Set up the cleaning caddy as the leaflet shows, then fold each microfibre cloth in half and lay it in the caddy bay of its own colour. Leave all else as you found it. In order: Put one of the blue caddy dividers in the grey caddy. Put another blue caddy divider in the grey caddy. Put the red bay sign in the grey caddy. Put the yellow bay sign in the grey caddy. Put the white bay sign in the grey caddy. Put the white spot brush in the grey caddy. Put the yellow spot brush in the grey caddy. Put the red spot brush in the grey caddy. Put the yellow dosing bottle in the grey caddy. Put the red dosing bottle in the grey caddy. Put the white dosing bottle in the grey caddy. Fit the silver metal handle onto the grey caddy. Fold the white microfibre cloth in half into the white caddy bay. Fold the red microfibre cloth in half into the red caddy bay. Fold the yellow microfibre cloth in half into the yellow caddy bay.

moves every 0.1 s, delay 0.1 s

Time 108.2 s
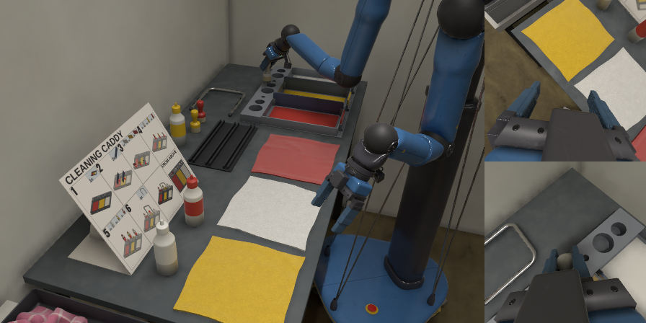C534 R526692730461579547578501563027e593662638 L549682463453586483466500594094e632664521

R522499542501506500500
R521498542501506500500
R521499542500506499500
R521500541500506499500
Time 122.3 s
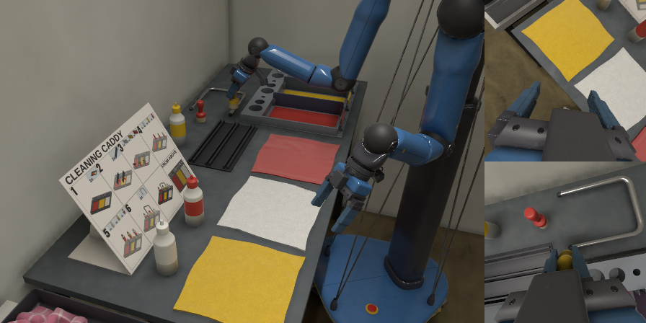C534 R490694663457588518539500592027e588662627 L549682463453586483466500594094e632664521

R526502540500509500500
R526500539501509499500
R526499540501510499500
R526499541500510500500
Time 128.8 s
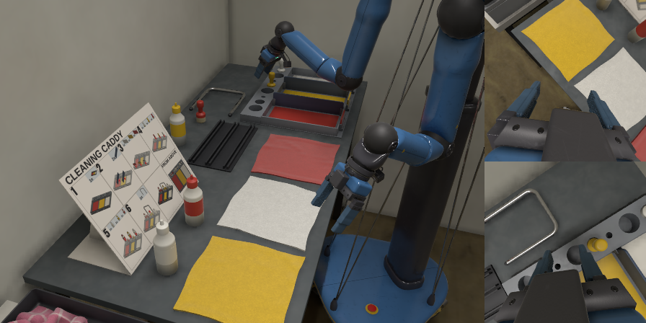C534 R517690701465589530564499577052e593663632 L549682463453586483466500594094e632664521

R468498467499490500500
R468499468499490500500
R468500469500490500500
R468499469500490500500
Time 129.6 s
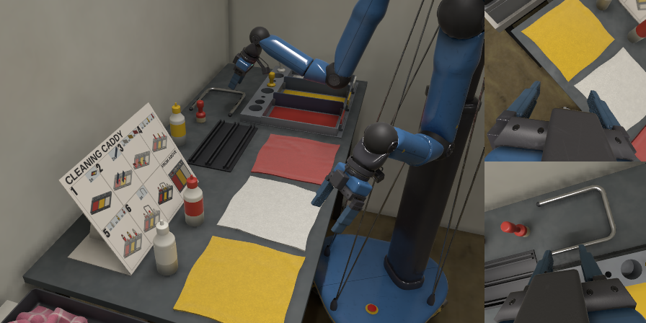C534 R487690671459590516536500593052e581660631 L549682463453586483466500594094e632664521

R468502470500490500500
R466504473500491499500
R466506476499493499500
R469507480499495500500
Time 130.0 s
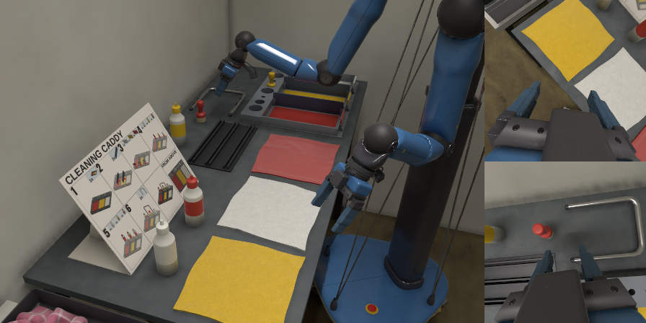C534 R474691660458590511524500597052e573658631 L549682463453586483466500594094e632664521

R474507484500496500500
R481505490500497500500
R488503494500498500500
R494501497
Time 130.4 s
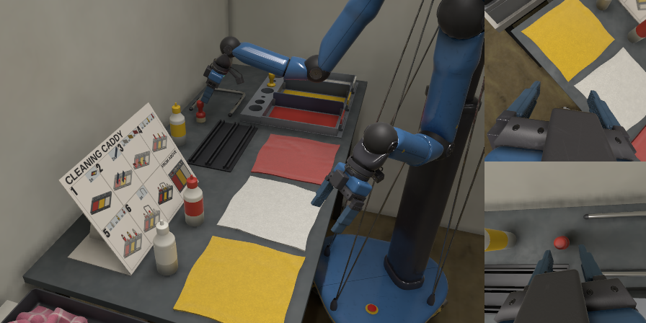C534 R462694653458591508518500598052e564654631 L549682463453586483466500594094e632664521

R499500499500499500500
hold
hold
hold
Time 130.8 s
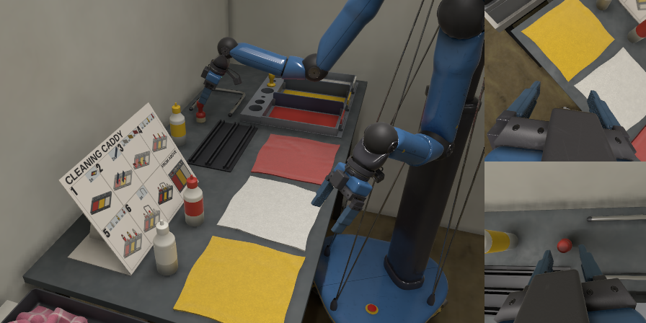C534 R461695652458591507516500599052e563653631 L549682463453586483466500594094e632664521

R498504500
R495509500
R492513500
R490516501
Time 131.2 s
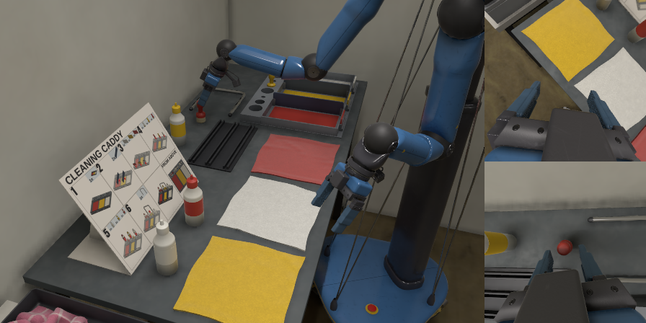C534 R459698652458591507516500599052e561652631 L549682463453586483466500594094e632664521

R490517501
R491515501
R494511500
R496507500
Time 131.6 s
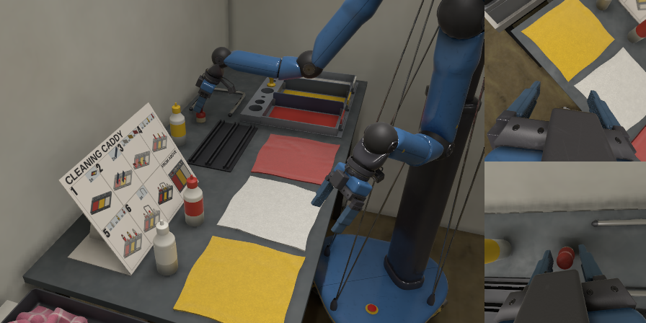C534 R455705652459591507516500599052e558650631 L549682463453586483466500594094e632664521

R498503500
hold
hold
R500500500500500500460
R500500500500500500460
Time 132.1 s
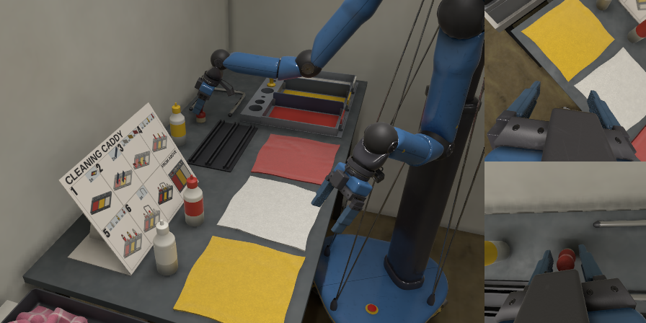C534 R454706652458591507516500599052e557650631 L549682463453586483466500594094e632664521

R500499500500500500460
R500499500499500500460
R500500500500500500465
R501500500500500500500
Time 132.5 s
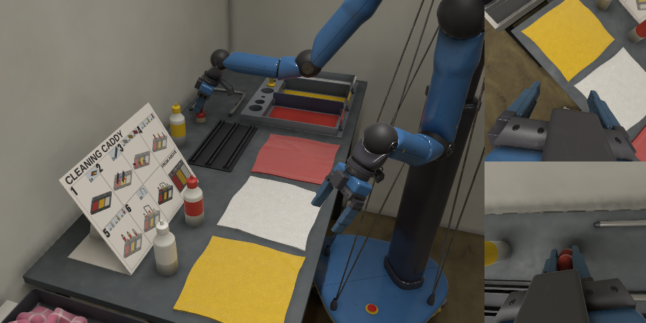C534 R454706652458591507516500599027e557650632 L549682463453586483466500594094e632664521

hold
hold
hold
R502492500
R505483501
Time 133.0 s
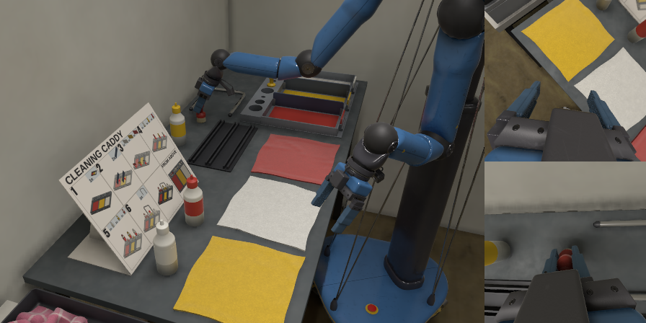C534 R455706652458591507516500599027e558650631 L549682463453586483466500594094e632664521

R511475504500501500500
R519473507500503500500
R529482512500505500500
R537494516500507500500
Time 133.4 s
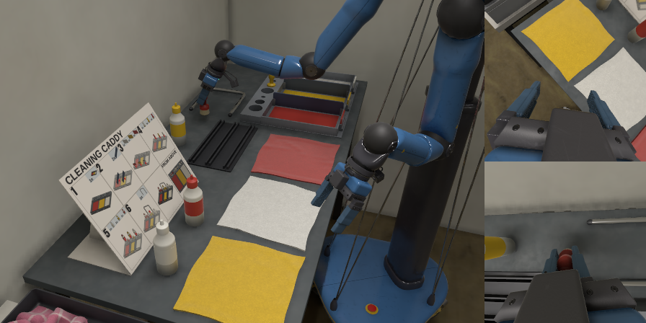C534 R461695654458590508519500598027e564654631 L549682463453586483466500594094e632664521

R541499519500508500500
R542499520500508499500
R542500520500507499500
R541500520500507500500
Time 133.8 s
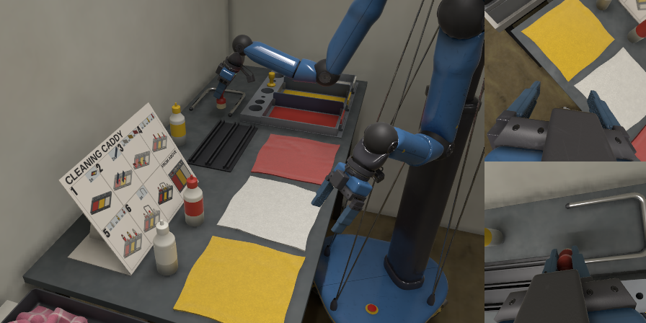C534 R477694661459591512529501596027e575658631 L549682463453586483466500594094e632664521

R541499520500508500500
R541499520500508499500
R540499519501508499500
R539500519501508500500
